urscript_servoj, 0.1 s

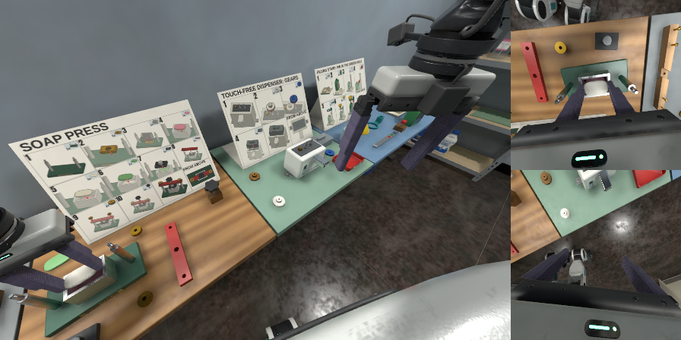R joints -6 117 29 121 -56 93 -123, 321 -330 1047, 0 0 -100, -28 -96 0, 128. L joints 105 71 -109 124 92 -83 -107, 365 302 862, 0 0 -100, -36 93 0, 55. Torso joints 305. Base. Camera 148 -25 1277, 68 -22 -70, -30 -95 0
servoj([-0.1088, 2.0460, 0.5133, 2.1110, -0.9694, 1.6286, -2.1474]) # right
rq_move(0) # right
servoj([1.8381, 1.2319, -1.9046, 2.1663, 1.6005, -1.4526, -1.8602]) # left
rq_move(146) # left
set_torso([0.305])
set_base([0.000, 0.000, 0.0000])

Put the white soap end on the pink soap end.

servoj([1.8308, 1.2320, -1.9073, 2.1658, 1.5933, -1.4453, -1.8591]) # left
rq_move(152) # left
set_base([0.000, 0.000, 0.0001])
